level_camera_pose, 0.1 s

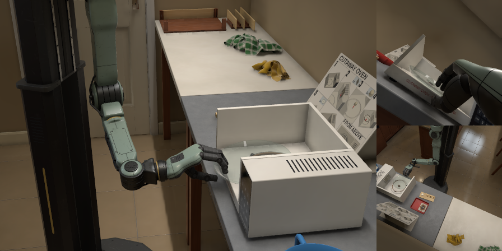R 91 810 1286, 83 54 13, 53 -84 10, 30, tips 19 30 148, 27 80 149, 6 78 148, -16 78 145. Base. Camera 821, 0 45 89, 100 0 0
R523702571583554513553416510030t500500500i500500500m500500500r500500500 B500500500

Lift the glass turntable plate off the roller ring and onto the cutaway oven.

R523702571583554513553416510031i500501501m499503501r499504501
